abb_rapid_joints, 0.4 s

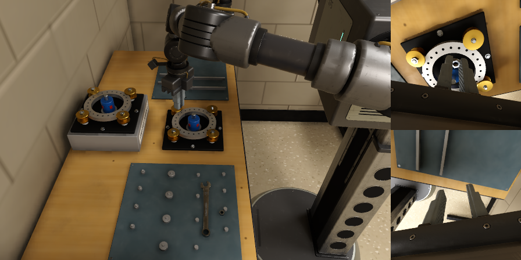R joints 117 58 -121 127 -76 7 -54, 409 -383 159, 0 0 -100, 50 -87 0, 36. L joints 97 -11 -112 71 -70 14 144, 529 -51 91, 0 0 -100, -48 -88 0, 12. Torso joints 731. Base. Camera 399 752 727, 7 -73 -68, -100 -10 0
T_ROB_R: MoveAbsJ [117.4,58.5,-121.2,126.9,-75.6,6.8,-54.4], vmax, fine, tool0;
T_ROB_R: g_MoveTo 35.5;
T_ROB_L: MoveAbsJ [96.9,-11.2,-111.5,70.6,-70.4,13.6,144.3], vmax, fine, tool0;
T_ROB_L: g_MoveTo 12.1;
Set_torso [731.4];
Set_base [0.0,0.0,0.0];

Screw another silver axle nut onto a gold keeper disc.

T_ROB_L: MoveAbsJ [94.0,-18.4,-112.5,55.9,-71.9,16.0,149.3], vmax, fine, tool0;
T_ROB_L: g_MoveTo 0.3;
